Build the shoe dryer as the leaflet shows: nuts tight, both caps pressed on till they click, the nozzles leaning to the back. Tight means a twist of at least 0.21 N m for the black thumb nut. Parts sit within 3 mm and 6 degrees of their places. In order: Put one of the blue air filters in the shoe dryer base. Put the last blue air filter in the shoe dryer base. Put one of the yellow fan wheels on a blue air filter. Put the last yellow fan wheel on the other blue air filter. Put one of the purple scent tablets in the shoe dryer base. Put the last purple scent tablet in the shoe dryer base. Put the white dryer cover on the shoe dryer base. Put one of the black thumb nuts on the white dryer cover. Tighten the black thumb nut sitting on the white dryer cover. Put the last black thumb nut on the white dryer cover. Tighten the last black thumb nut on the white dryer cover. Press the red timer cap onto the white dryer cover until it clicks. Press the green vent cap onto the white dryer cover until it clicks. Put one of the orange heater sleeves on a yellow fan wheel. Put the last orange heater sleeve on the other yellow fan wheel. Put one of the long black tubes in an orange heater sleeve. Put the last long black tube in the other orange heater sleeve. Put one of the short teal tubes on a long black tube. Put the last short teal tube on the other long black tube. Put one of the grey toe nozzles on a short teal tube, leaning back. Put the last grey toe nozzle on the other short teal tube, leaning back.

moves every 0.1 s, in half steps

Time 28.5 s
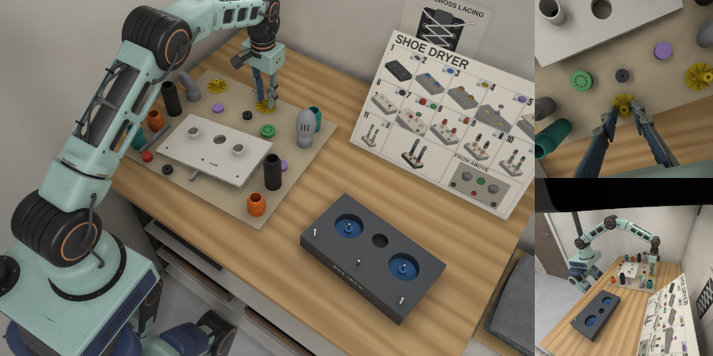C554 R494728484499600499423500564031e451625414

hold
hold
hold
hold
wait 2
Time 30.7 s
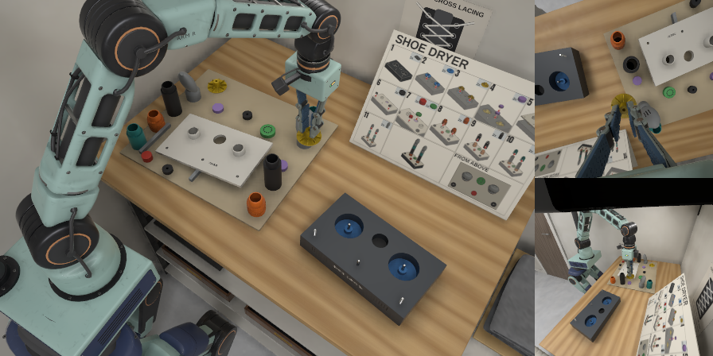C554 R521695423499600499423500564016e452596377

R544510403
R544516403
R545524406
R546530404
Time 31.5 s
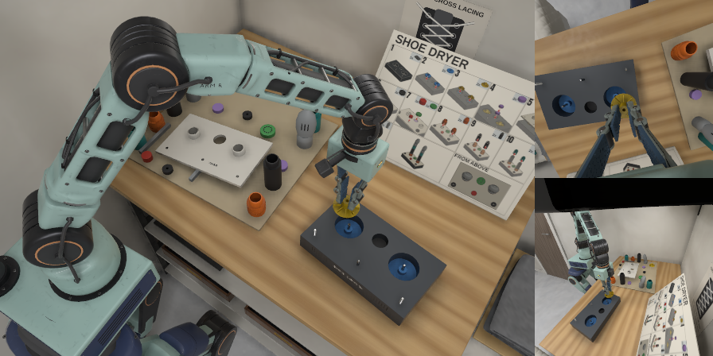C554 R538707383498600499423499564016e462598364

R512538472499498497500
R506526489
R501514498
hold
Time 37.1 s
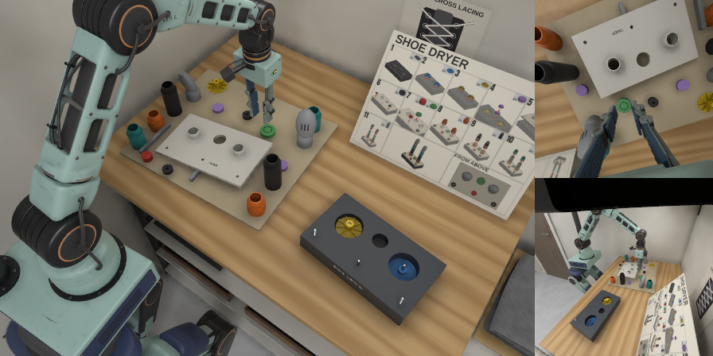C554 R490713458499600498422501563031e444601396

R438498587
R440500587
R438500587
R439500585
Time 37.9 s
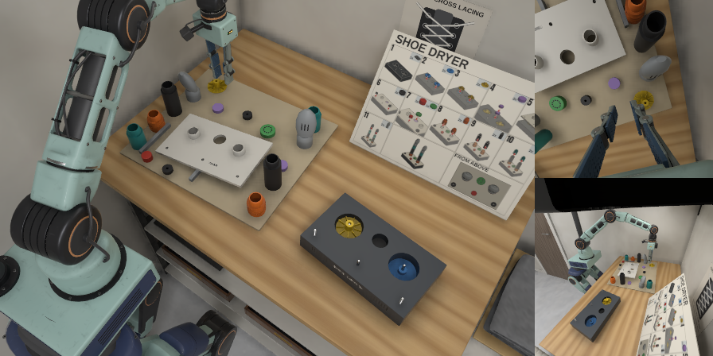C554 R463714496499600498422501563031e435618418

R463522559
R476524540
R488522521
R497516509
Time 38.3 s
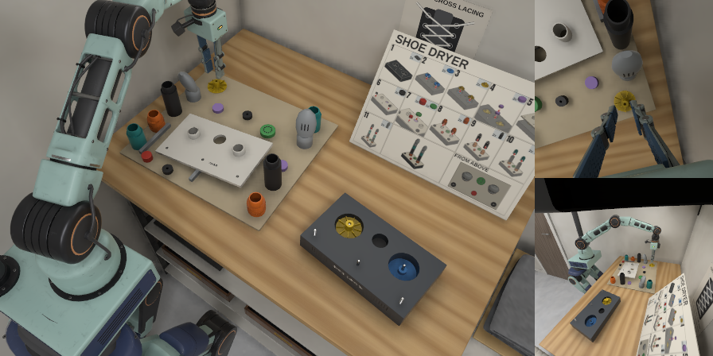C554 R457719506499600498422501563031e432627424

hold
hold
hold
hold
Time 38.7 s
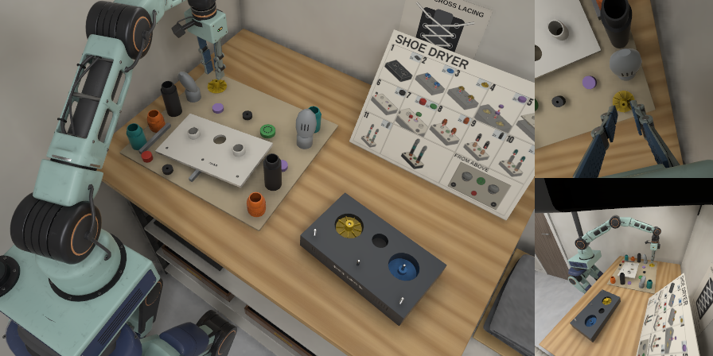C554 R457720506499600498422500563031e432628425

R500512500
R502524501500502500500
R504530501
R504530501
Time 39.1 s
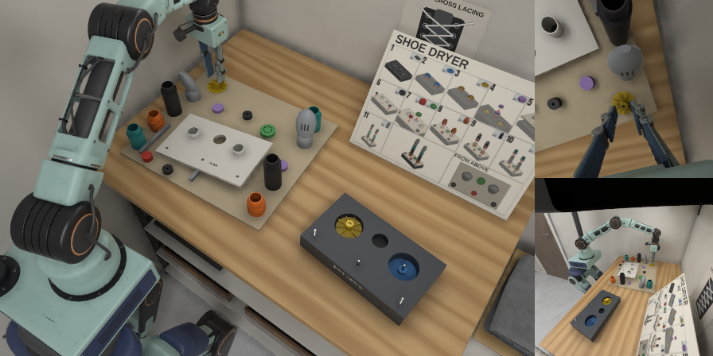C554 R458724506499600498423500564031e433630425

R502524501
R500514500
R500506500
hold
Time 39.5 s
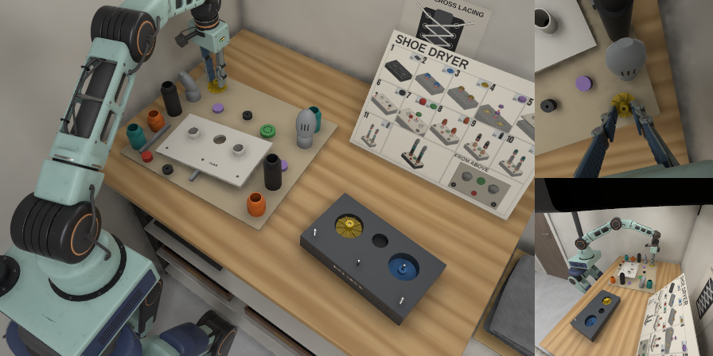C554 R458727506499600498423500564031e433631426

R500500500
R500500500500500500477
hold
R500500500
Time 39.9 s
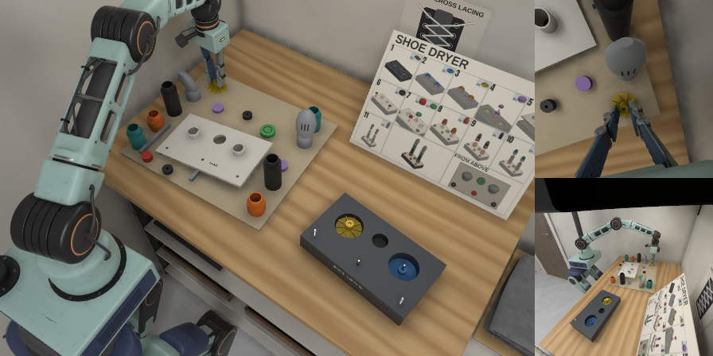C554 R458728506499600498423500564018e433631426

hold
hold
hold
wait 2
R501482498
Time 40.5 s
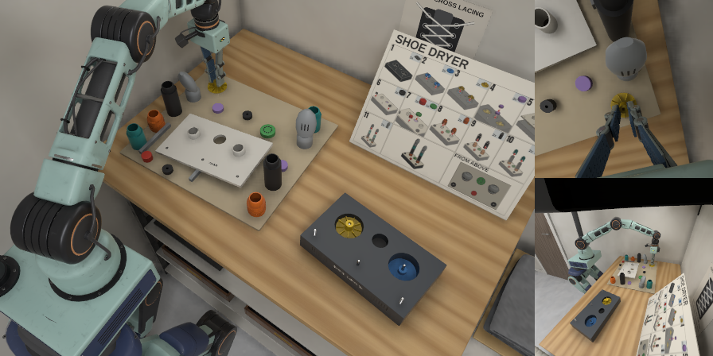C554 R458728506499600498423500564017e433631426

R504462493
R520452473
R537454449
R549456430
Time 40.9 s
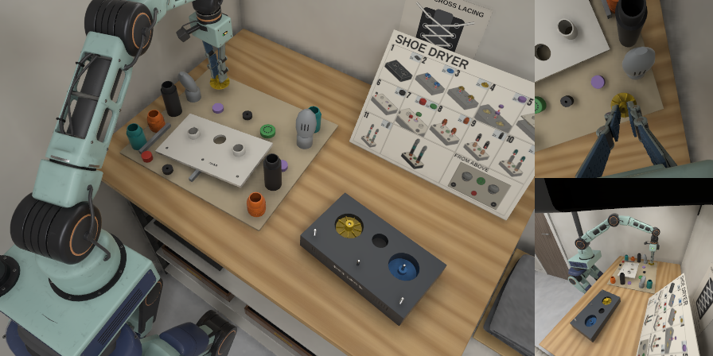C554 R462719500499600499423500564017e434622421

R557462416
R562474413e529444440
R563482414
R564488412
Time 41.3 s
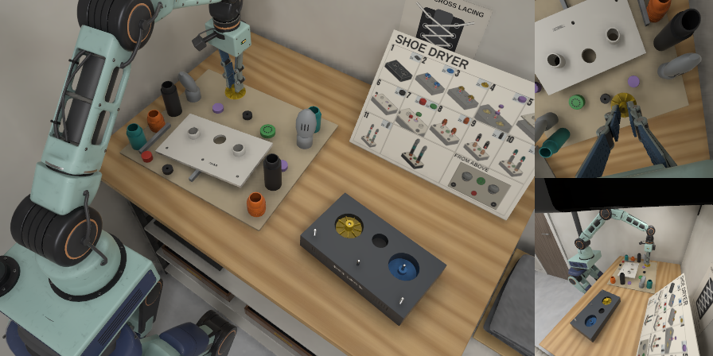C554 R475712482499600499423500564017e440609408

R565490410498502499500
R564490412
R566490413
R563492414
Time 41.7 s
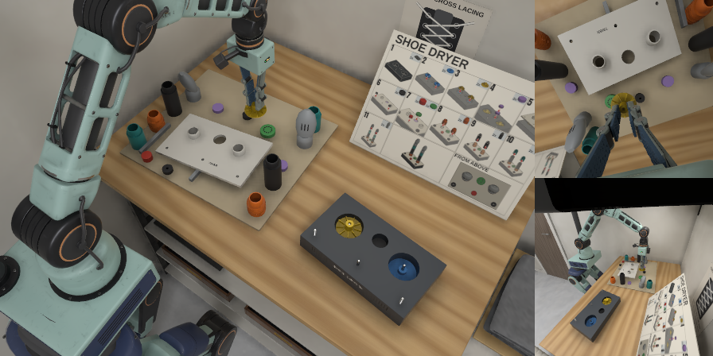C554 R488710464499600499423500564017e444602396

R565494415499502502500
R565494415
R567496411
R566498413
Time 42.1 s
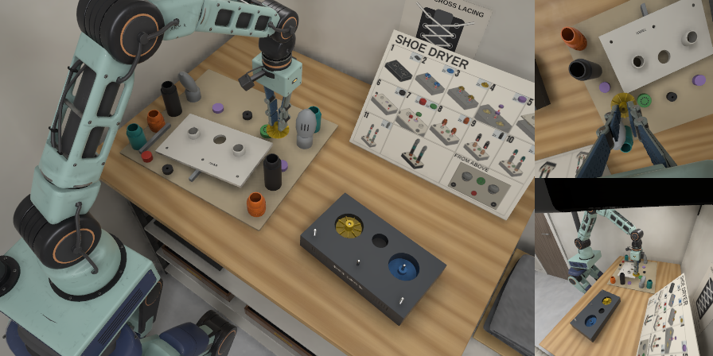C554 R502709445498600499424499565017e449598387

R566500413
R563500414498502499500
R559500415
R560500411
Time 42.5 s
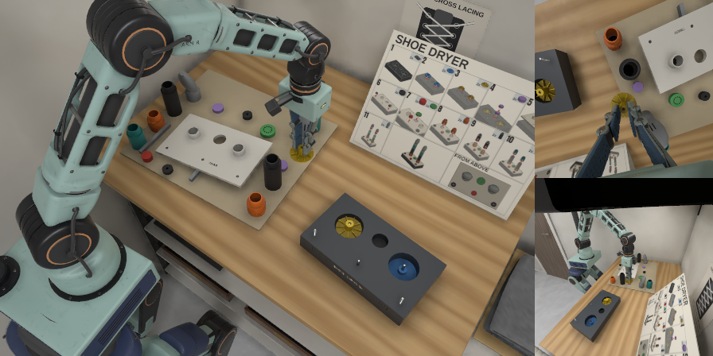C554 R517709423498600499424500565017e454597379

R563498410
R565498408
R564500412501502498500
R562502411
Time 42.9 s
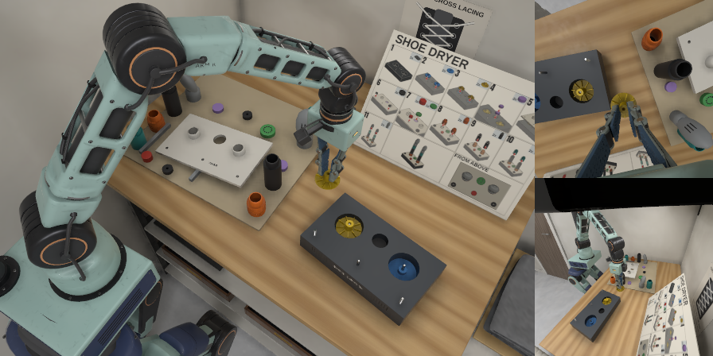C554 R531709403499600499425500566017e459598371

R562504411
R563504414
R568502413
R566502413498502499500
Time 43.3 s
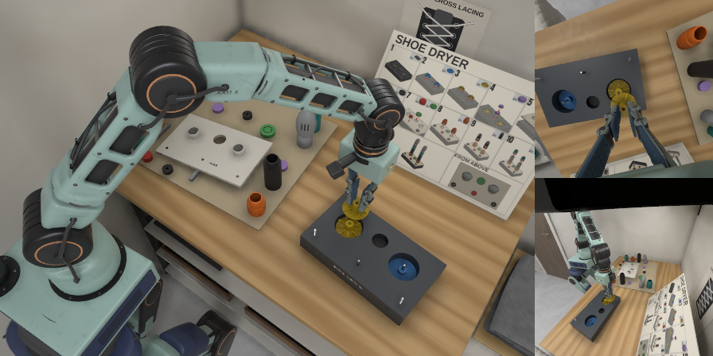C554 R545709383499600499425500566017e468603364

R563504414
R563506416
R563508416
R554512430
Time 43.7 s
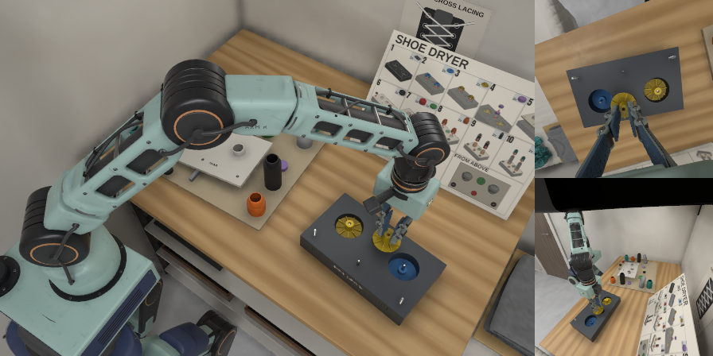C554 R559710364498600499426500567017e477611357

R542512445
R525514464
R514514477
R507508492
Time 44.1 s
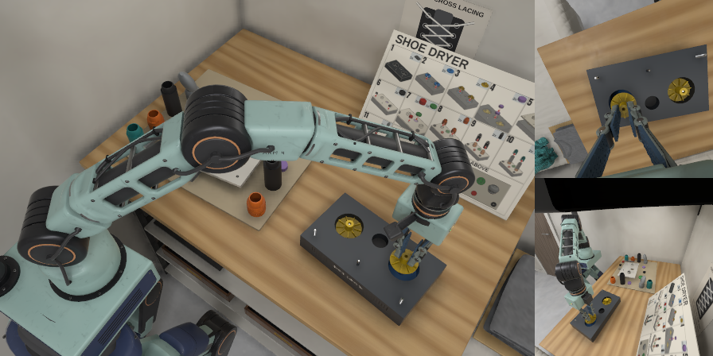C554 R565713355499600499426500567017e482617353

R503504499
hold
hold
R500504500502502501500
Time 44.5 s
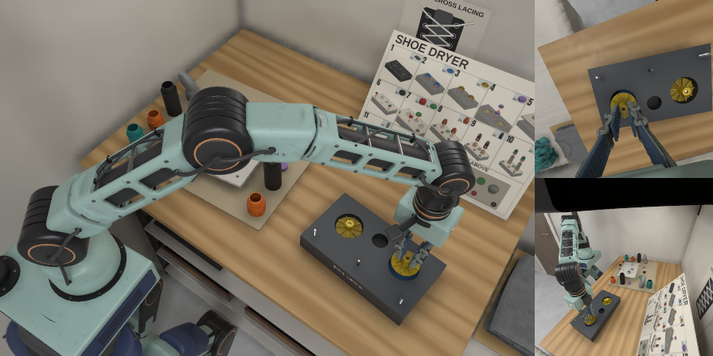C554 R566714355499600498426500567017e482617353

R500508500
R500510500
R500508500
R500510500
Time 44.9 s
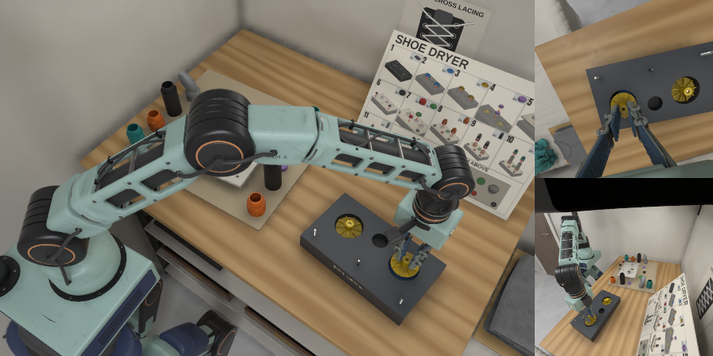C554 R566716354499600499426500567017e483618353

R500512500
R499516502
R499514502
hold
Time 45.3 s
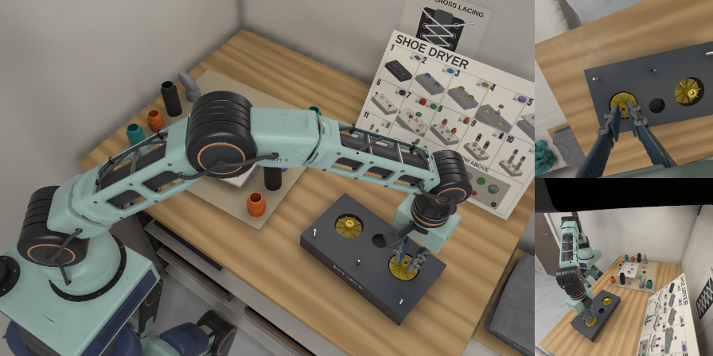C554 R566718354499600499426500567017e483619353

hold
hold
R499506502
R499510502
R499512502
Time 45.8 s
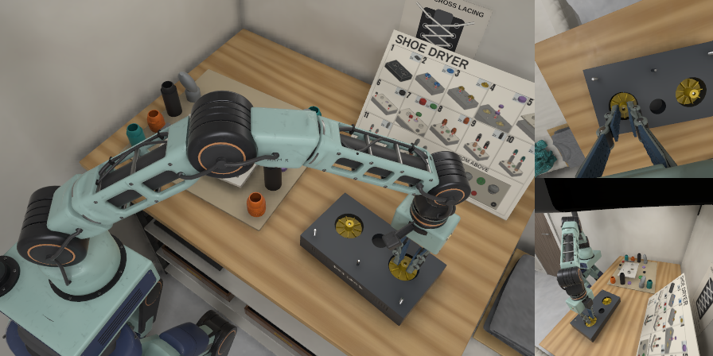C554 R566720354499600499426500567017e483619353

R499510502
hold
R499504502
hold
hold
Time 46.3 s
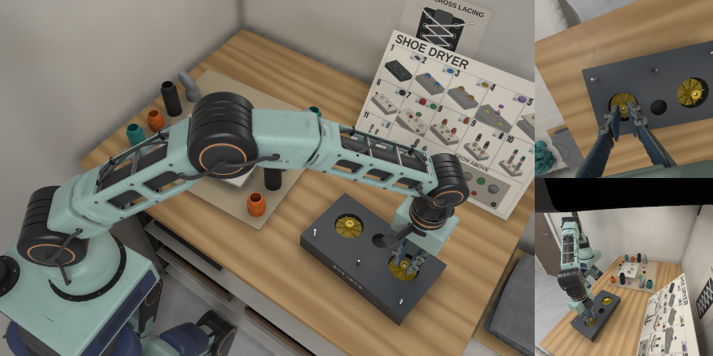C554 R566721354499600499426500567017e484620353

R499504502500498500514
R499504502500498500509
hold
hold
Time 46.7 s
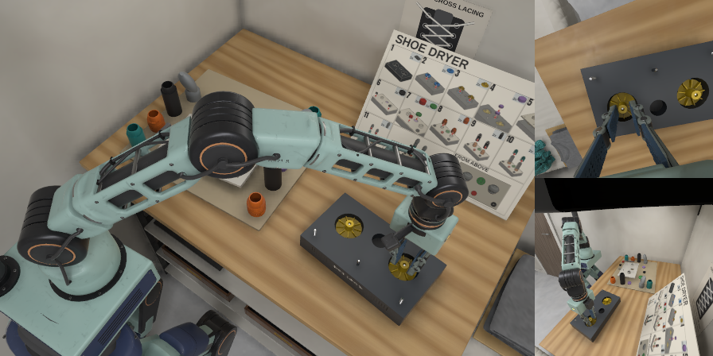C554 R566721355499600499426500567026e484620353

R501490498
R500476500
R491464514500502500517
R474458533
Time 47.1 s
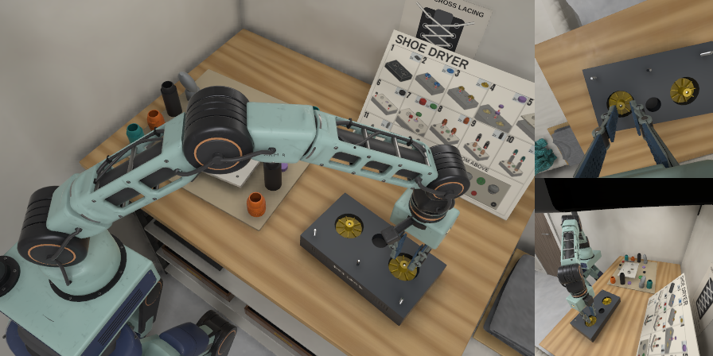C554 R565717356499600499426500567028e482617353

R457462557
R444472572
R438480582
R439484585
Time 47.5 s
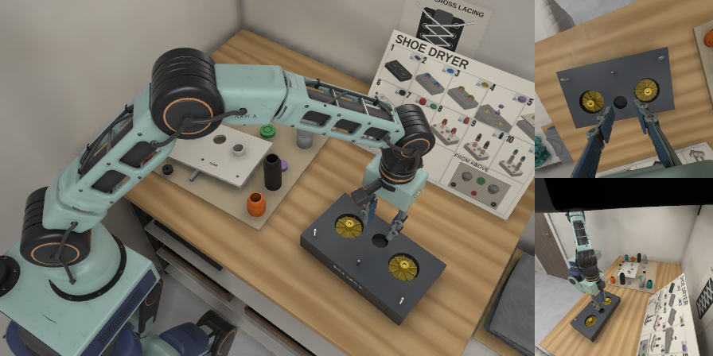C554 R554710371500600499426501567043e473607360

R437488586
R433490585
R435490579
R434492581
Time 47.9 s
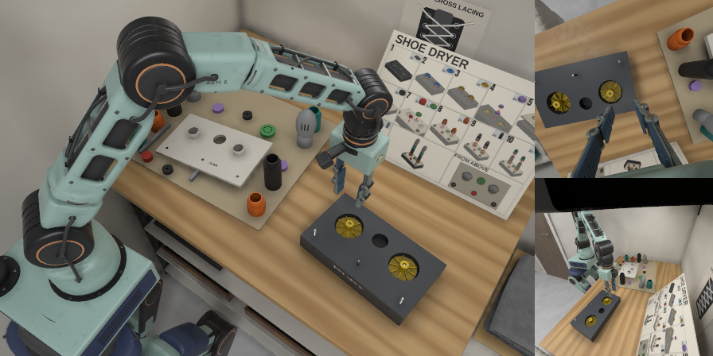C554 R539708389500600499426501567043e463600367

R435494579
R430496580
R428496579499502502500
R431496578
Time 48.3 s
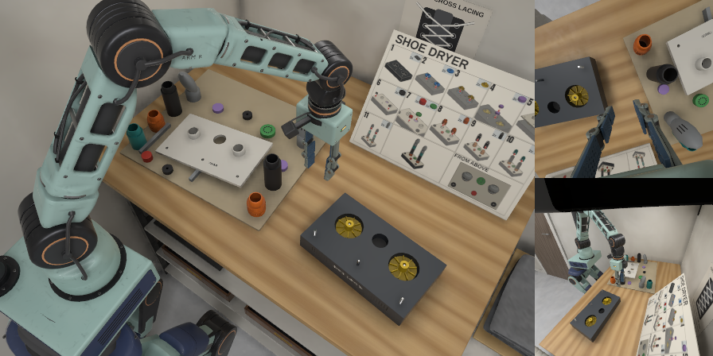C554 R523706409499600498427501568043e455596373

R430498580
R428498579502500501500
R430498580
R430502580
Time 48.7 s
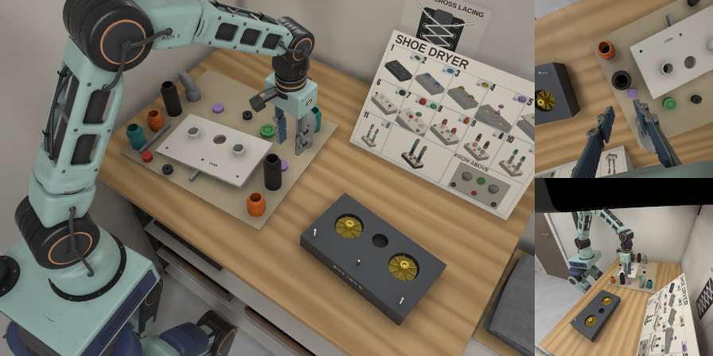C554 R507706427499600499427500568043e447593379

R433506576
R432506574500502500500
R430506575
R429510577
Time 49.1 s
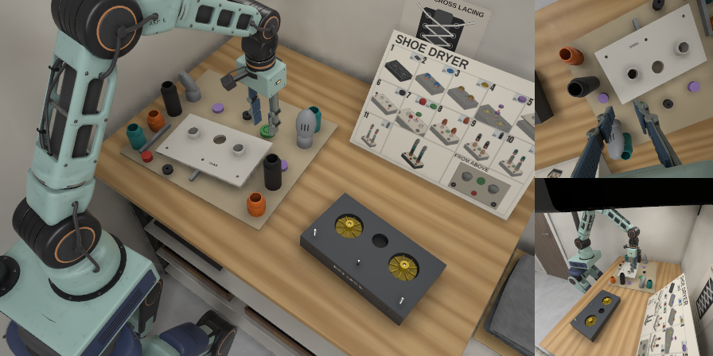C554 R492708444500600498428501569043e442594385

R430512582
R428514585
R429516583
R430518580501502503500
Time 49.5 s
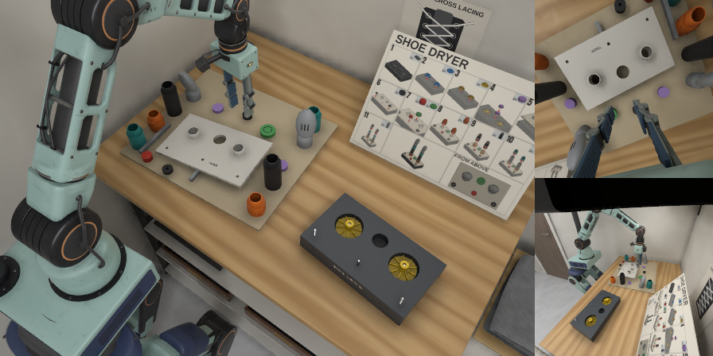C554 R477711463499600498428501569043e438598395

R433522576
R435528573
R439532566
R453534551
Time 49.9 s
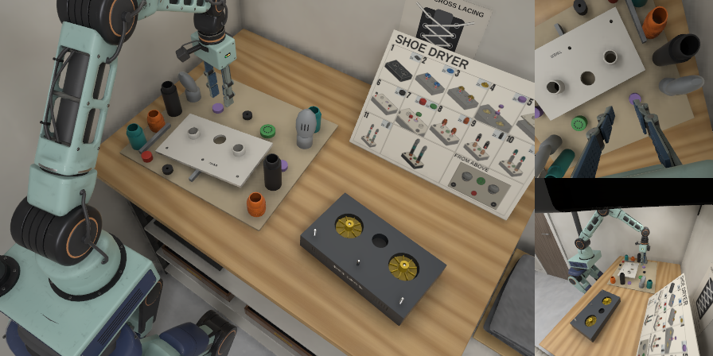C554 R464716477499600498428500570043e435604405

R469532536
R483528518
R494518506
hold
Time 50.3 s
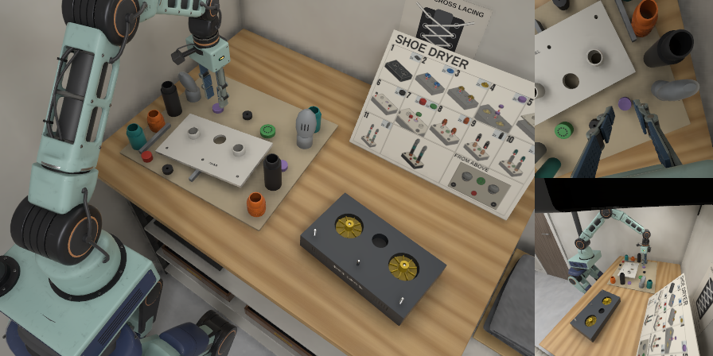C554 R460722482499600498428500570043e434608410

hold
hold
R500500500
R500506500
R500516500
